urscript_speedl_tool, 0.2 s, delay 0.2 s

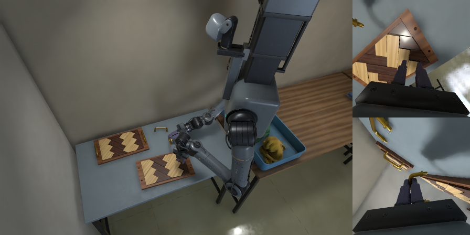R 3 1224 901, -88 38 -30, 48 66 -58, 9. L 75 1202 710, 1 100 0, 88 -1 -48, 26. Camera 1305, 3 75 66, 100 -4 0

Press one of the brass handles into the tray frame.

speedl(in_tool([-0.004, -0.006, 0.000, 0.34, -0.25, -0.53]), a=5) # right
rq_move(239) # right
speedl(in_tool([0.053, -0.065, -0.008, -0.01, 0.00, -0.65]), a=5) # left
rq_move(184) # left
